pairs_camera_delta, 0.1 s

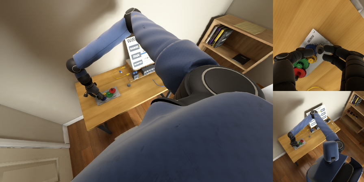R -348 50 844, 1 52 85, -91 -35 22, 25, tips 0 -25 159, 15 23 160, -15 23 160. Base. Camera 799, 0 -53 -85

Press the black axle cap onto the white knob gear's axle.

position x=-1 y=-5 z=-7 grip=+1 thumb thumb_x=+0 thumb_y=+0 thumb_z=+0 index index_x=+0 index_y=+0 index_z=+0 middle middle_x=+0 middle_y=+1 middle_z=+0 | base forward=+0 left=+0 turn_left=+0.0
